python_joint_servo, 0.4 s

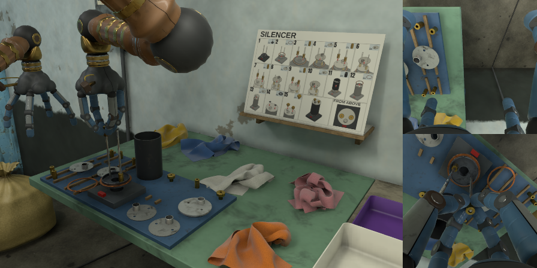R joints 28 51 -97 107 50 -96 -1, 520 27 219, 1 -2 -100, 17 98 -2, 10, tips 0 -13 178, 14 0 178, 0 16 178, -15 0 178. L joints -12 2 31 112 -1 -113 -64, 510 380 172, 0 0 -100, -71 71 0, 195, tips 0 110 179, 110 0 179, 0 -110 179, -110 0 179. Torso joints 621. Base. Camera -64 -776 540, 74 58 -33, 61 -79 0
right.servo_j([0.495, 0.885, -1.690, 1.859, 0.867, -1.677, -0.024])
right.gripper.move(0.010)
right.move_thumb(0.000, -0.013, 0.178)
right.move_index(0.014, 0.000, 0.178)
right.move_middle(0.000, 0.016, 0.178)
right.move_ring(-0.015, 0.000, 0.178)
left.servo_j([-0.211, 0.028, 0.536, 1.949, -0.011, -1.971, -1.115])
left.gripper.move(0.195)
left.move_thumb(0.000, 0.110, 0.179)
left.move_index(0.110, 0.000, 0.179)
left.move_middle(0.000, -0.110, 0.179)
left.move_ring(-0.110, 0.000, 0.179)
torso.move(0.621)
base.move(0.000, 0.000, 0.000)

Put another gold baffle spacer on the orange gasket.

right.servo_j([0.289, 0.881, -1.810, 1.708, 0.644, -1.755, 0.134])
right.gripper.move(0.000)
right.move_thumb(0.000, -0.008, 0.175)
right.move_index(0.006, 0.000, 0.174)
right.move_middle(0.000, 0.007, 0.174)
right.move_ring(-0.007, 0.001, 0.174)
left.servo_j([-0.211, 0.028, 0.536, 1.950, -0.011, -1.971, -1.115])
